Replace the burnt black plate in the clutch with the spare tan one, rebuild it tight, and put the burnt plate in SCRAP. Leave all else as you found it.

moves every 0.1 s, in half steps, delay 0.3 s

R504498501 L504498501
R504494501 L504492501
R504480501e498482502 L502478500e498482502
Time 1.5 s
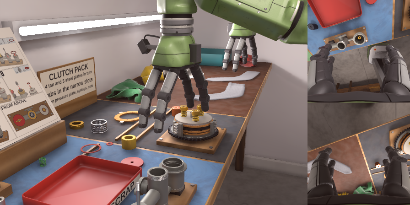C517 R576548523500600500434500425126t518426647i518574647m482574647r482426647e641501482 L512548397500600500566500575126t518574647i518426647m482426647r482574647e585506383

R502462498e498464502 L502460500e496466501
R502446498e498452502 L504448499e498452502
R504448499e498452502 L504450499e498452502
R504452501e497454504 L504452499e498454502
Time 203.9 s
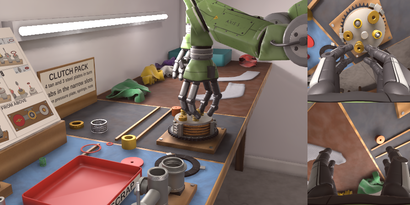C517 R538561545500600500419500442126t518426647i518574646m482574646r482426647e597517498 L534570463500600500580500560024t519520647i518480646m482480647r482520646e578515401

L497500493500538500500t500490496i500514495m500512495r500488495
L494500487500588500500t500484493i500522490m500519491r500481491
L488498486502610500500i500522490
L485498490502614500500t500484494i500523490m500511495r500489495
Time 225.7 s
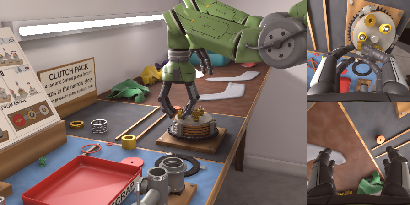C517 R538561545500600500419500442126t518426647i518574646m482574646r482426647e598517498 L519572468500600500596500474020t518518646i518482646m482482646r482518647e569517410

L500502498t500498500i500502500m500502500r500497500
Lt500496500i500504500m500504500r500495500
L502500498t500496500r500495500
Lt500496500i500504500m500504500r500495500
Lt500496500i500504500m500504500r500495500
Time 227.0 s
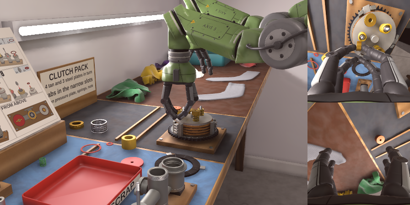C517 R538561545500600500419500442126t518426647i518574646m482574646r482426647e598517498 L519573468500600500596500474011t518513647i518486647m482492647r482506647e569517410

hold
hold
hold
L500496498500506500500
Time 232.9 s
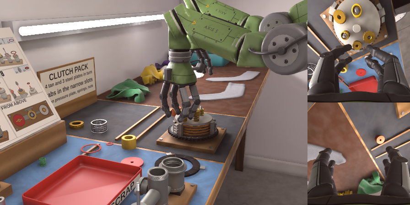C517 R539561545500600500419500442126t518426647i518574646m482574646r482426647e598517498 L519572465500600500559500419033t518525646i518476647m482475647r482525647e570520408

L502500498i500504500m500505500r500496500
Lt500499500i500501500m500501500r500499500
L500500498t500496498i500508497m500506497r500494497
Lt500492496i500514494m500512495r500488495
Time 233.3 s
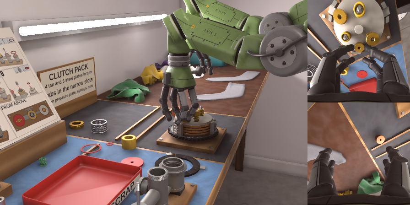C517 R538561545500600500419500442126t518426647i518574646m482574646r482426647e598517498 L518575465500600500559500419021t518519646i518482646m482483646r482517646e570521408

Lt500490496i500516494m500513495r500487495
Lt500489496i500516494m500510496r500490496
L502496498m500506498r500494498
L502484498
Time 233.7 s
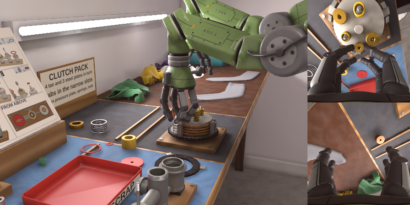C517 R538561545500600500419500442126t518426647i518574646m482574646r482426647e598517498 L518575465500600500559500419019t518518646i518483646m482490644r482511644e570521408

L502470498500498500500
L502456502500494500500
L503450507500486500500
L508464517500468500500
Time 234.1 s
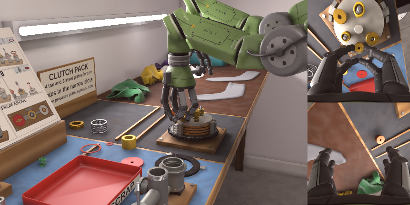C517 R538561545500600500419500442126t518426647i518574646m482574646r482426647e598517498 L518574465500600500559500419018t518518646i518484646m482494643r482506643e570520408

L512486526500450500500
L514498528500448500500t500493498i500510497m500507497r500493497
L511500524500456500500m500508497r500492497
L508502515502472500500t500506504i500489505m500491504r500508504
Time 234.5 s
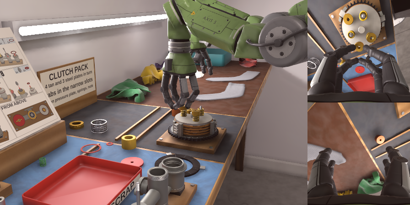C517 R538561545500600500419500442126t518426647i518574646m482574646r482426647e598517498 L519566467500600500568500426005t518512644i518491643m482494643r482506643e569516410

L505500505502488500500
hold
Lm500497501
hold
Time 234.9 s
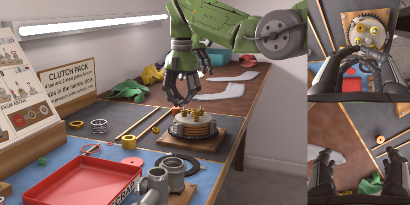C517 R538561545500600500419500442126t518426647i518574646m482574646r482426647e598517498 L521566473500600500587500451000t518510644i518495643m482493644r482507644e569513413

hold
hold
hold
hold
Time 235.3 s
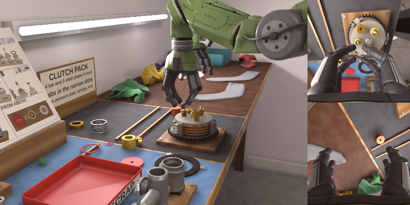C517 R539561545500600500419500442126t518426647i518574646m482574646r482426647e598517498 L521566472500600500588500452013t518515647i518486646m482486647r482514647e569513412

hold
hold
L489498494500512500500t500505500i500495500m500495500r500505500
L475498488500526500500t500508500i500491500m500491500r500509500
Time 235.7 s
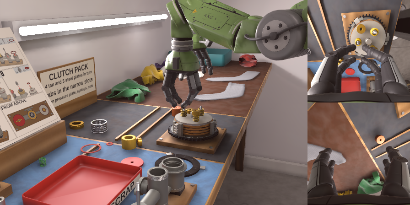C517 R538561545500600500419500442126t518426647i518574646m482574646r482426647e598517498 L521566473500600500587500452013t518515647i518486646m482486647r482514647e569513412

L458500484500540500500
L447500478500554500500
L431498474500568500500
L421500471500578502500
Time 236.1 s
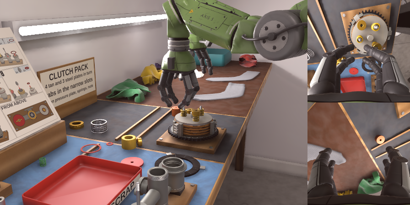C517 R539561545500600500419500442126t518426647i518574646m482574646r482426647e598517498 L518566471500600500581500441025t518521647i518480646m482480647r482520647e568514413

L419506470500580502500
L429516472500572500500
L454536479500548500500
L481556489502522502500
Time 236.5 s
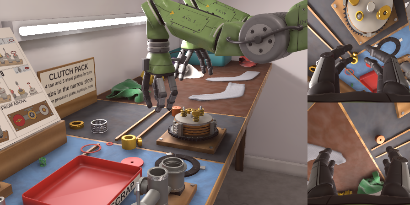C517 R538561545500600500419500442126t518426647i518574646m482574646r482426647e598517498 L503566466500600500543500410030t518523647i518477646m482477647r482523647e561515415

L499560496502508502500
L502552498
L502538500
L502530498
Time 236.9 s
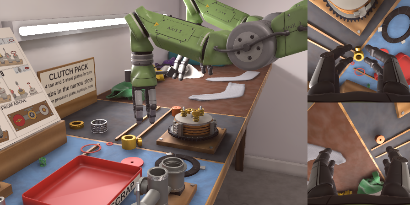C517 R538561545500600500419500442126t518426647i518574646m482574646r482426647e598517498 L494575463501600500515500401030t518523647i518477646m482477647r482523647e555518416

L502516498
L500506498
hold
L502500498
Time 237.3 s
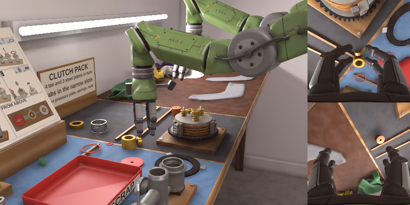C517 R539561545500600500419500442126t518426647i518574646m482574646r482426647e598517498 L494583463501600500514500401030t518523647i518477646m482477647r482523647e555522415

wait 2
L504510501500494500500
L504520501500492500500
L504528501500494500500
L502530498
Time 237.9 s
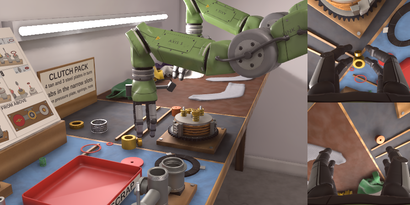C517 R539561545500600500419500442126t518426647i518574646m482574646r482426647e598517498 L494583463500600500514500401030t518523647i518477646m482477647r482523647e555522415

L502526498
L502518498
L502508498
hold
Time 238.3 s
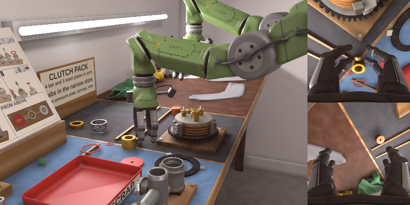C517 R538561545500600500419500442126t518426647i518574646m482574646r482426647e598517498 L495589463501600500518500402030t518523647i518477646m482477647r482523647e555524416

hold
Lt500497500i500502500m500503500r500497500
Lt500494500i500504500m500505500r500495500
Li500504500m500505500r500495500
Lt500495500i500504500m500505500r500495500
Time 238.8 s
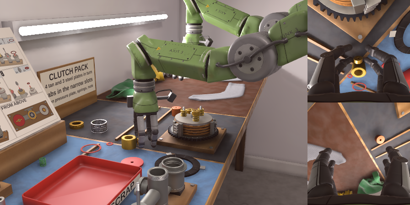C517 R538561545500600500419500442126t518426647i518574646m482574646r482426647e598517498 L495592463500600500519500402030t518523647i518477646m482477647r482523647e555524416

Li500504500m500505500r500496500
Li500504500m500500499r500499500
Lt500498499i500502499m500504498r500496498
Lt500495498i500506498m500509497r500490497
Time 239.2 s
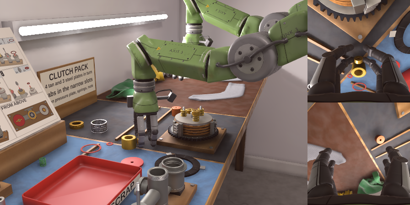C517 R538561545500600500419500442126t518426647i518574646m482574646r482426647e598517498 L495592463500600500518500402020t518516647i518481646m482481647r482518647e555524416

Lt500492497i500510496m500514495r500486495
Lt500493497i500510496m500515495r500486495
hold
Lt500507503i500494504m500504500r500497500
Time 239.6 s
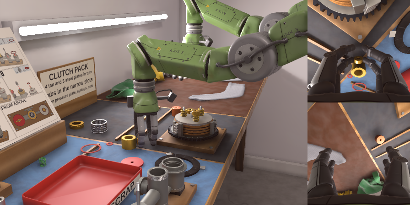C517 R538561545500600500419500442126t518426647i518574646m482574646r482426647e598517498 L495592463500600500518500402012t518513646i518485645m482482646r482517647e555524416

hold
Lm500505500r500496500
Li500497501m500506499r500495499
Lr500494499
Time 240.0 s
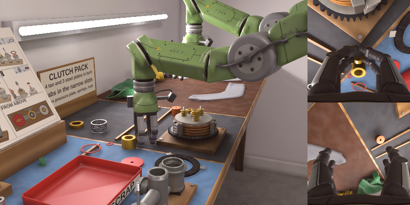C517 R538561545500600500419500442126t518426647i518574646m482574646r482426647e598517498 L495591463500600500518500402005t518511645i518490645m482482647r482518647e555524416

Lm500507498r500493498
Lm500508498
Lr500492498
L500498498m500509498r500492498
L500494498m500509497r500491497
L503488494500496500500m500510497
L505484491500492500500m500510496r500490496
L510484485500482500500m500511496
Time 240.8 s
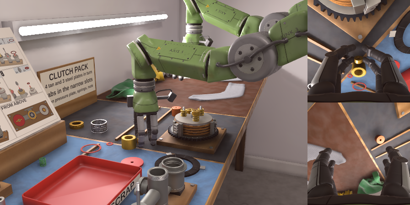C517 R538561545500600500419500442126t518426647i518574646m482574646r482426647e598517498 L495591463500600500518500402013t518514647i518485647m482482648r482517648e555524416

L513486478500470498500r500489496
L514490474503456492500m500512496
L512492473508444487500r500488496
L507494477511438481500m500512495r500488495
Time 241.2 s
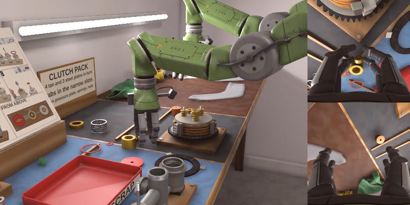C517 R538561545500600500419500442126t518426647i518574646m482574646r482426647e598517498 L496589462500600500525500403013t518514647i518485647m482483648r482517648e557524414

L503494482515434480500m500513495r500487495
L500494486521432479500
L498494488525432479500m500514495r500486495
L498496488529432482500m500514494
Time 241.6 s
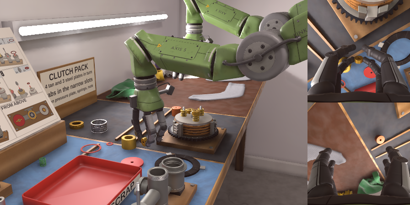C517 R539561545500600500419500442126t518426647i518574646m482574646r482426647e598517498 L498587457508599506559501419013t518514647i518485647m482483648r482517647e558523411

L495496491533432484500r500485494
L495498493536432489500m500515494
L495500493539434494500m500515494r500484494
L499504492537440497500m500516494
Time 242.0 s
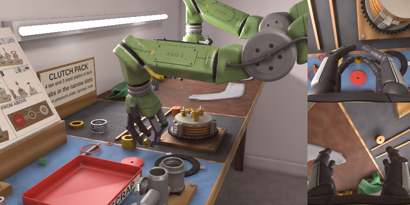C517 R538561545500600500419500442126t518426647i518574646m482574646r482426647e598517498 L498586455514595529590500457013t518514647i518485647m482483647r482517647e559522405

L501504492532448503500r500483494
L501506492528458504500
L501508492521468505500m500517493r500482493
L501508496516480504500
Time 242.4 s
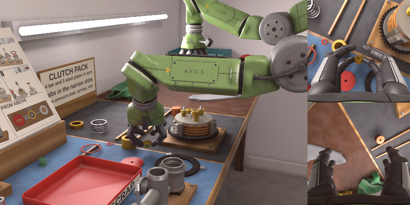C517 R538561544500600500419500442126t518426647i518574646m482574646r482426647e598517498 L496586455499583556600500503013t518514647i518485647m482483647r482517647e570526397

L502508498m500518493
L502506500r500481493
L502504500r500481492
Lt500506500i500495500m500513494r500486493
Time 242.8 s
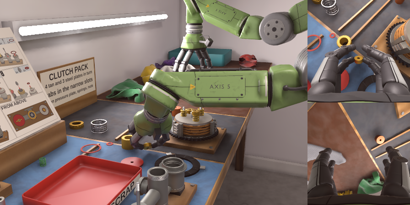C517 R539561544500600500419500442126t518426647i518574646m482574646r482426647e597517498 L496587454482573566596500527013t518514647i518485647m482483647r482517647e581528394

Lt500511500i500490500m500507494r500492494
Lm500506494r500494494
Lm500505496r500496496
Li500497500m500503497r500497497
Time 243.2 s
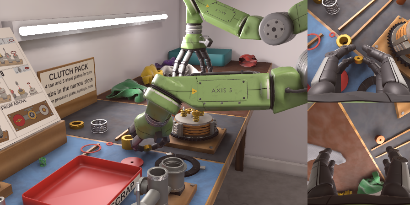C517 R538561545500600500419500442126t518426647i518574646m482574646r482426647e597517498 L495589454481572567596500527015t518516647i518484647m482483647r482517647e581529394

Lm500502499r500498499
L500496500496500499500m500501500r500499500
L500488500490500497500m500500501r500500501
L502480500479498493500m500499501r500501501
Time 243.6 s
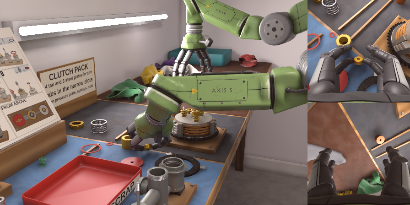C517 R538561544500600500419500442126t518426647i518574646m482574646r482426647e598517498 L496588454481572567596500527034t518525647i518476647m482482644r482518644e581529394

L504478499465494491500m500498501r500502501
L507478495454490485500m500496501r500504501
L508482487446486482500m500495502r500505502
L509486481444484480500
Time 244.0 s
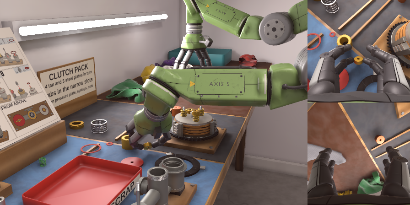C517 R538561544500600500419500442126t518426647i518574646m482574646r482426647e598517498 L495587454483577561596499528034t518525647i518475647m482481645r482519644e580527395

L510492475446482480500r500503501
L510498475452482479500
L509502479462484482500m500499500
L506502487475490488500
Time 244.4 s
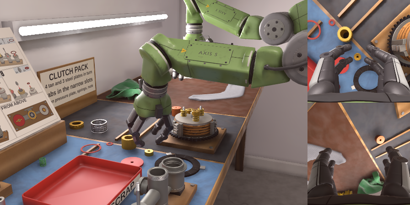C517 R539561545500600500419500442126t518426647i518574646m482574646r482426647e598517498 L497584451489595529593500537034t518525647i518475647m482476646r482523646e573521399

L505502493
hold
hold
hold
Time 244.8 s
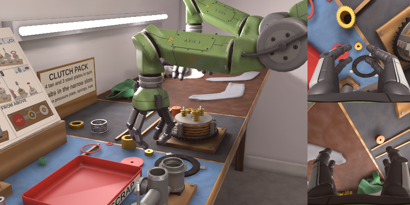C517 R538561545500600500419500442126t518426647i518574646m482574646r482426647e598517498 L499584446499600501588500547034t518525647i518475647m482475647r482525646e565517405

L500500498
hold
L498500498500510500500
L497500495500532500500
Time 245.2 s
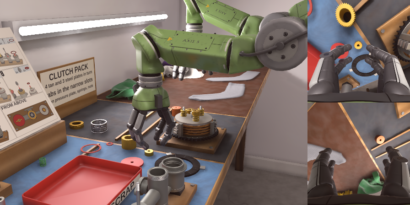C517 R539561544500600500419500442126t518426647i518574646m482574646r482426647e598517498 L499584446500600500588500547034t518525647i518475647m482475647r482525646e565517405

L495498495500562500500
L489498494500590500500
L486498496500608500500
L484500498500614500500
